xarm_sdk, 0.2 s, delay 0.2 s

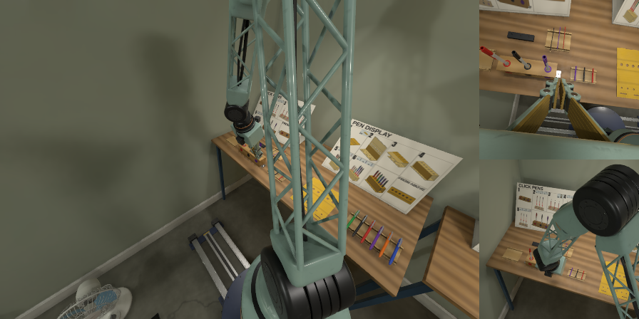R 491 -333 126, 0 -42 -91, -100 0 0, 3. Camera 45 157 684, 58 -47 -67, -63 -78 0
arm.set_servo_cartesian([491.4, -333.4, 125.6, -179.8, -24.6, -90.1])
arm.set_gripper_position(15)

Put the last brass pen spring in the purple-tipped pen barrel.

arm.set_servo_cartesian([509.2, -360.4, 188.3, -180.0, -24.9, -90.1])
arm.set_gripper_position(0)
